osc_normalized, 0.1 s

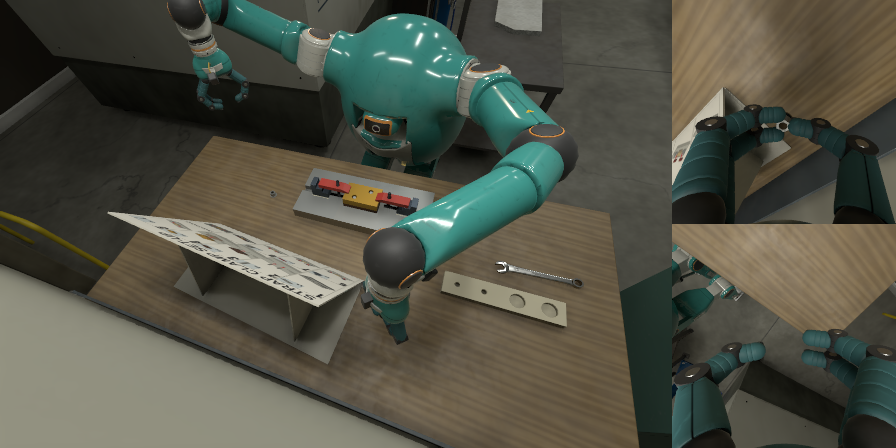R 339 -369 164, 0 0 -100, 77 -64 0, 36, tips 0 -27 129, 12 26 131, -12 25 131. L 639 250 99, 0 0 -100, 61 79 0, 2, tips 0 13 129, 12 -7 131, -12 -7 130. Base. Camera 793 299 660, -42 -34 -84, -51 86 -9

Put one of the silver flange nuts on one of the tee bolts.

[0.000, 0.000, 0.000, 0.000, 0.000, 0.000, 0.43, 0.000, 0.000, 0.000, 0.000, 0.000, 0.000, 0.000, 0.000, 0.000, -0.143, -0.023, 0.017, -0.001, -0.005, 0.023, 0.99, 0.000, 0.000, 0.000, 0.000, 0.000, 0.000, 0.000, 0.000, 0.000, 0.000, 0.000, 0.000]
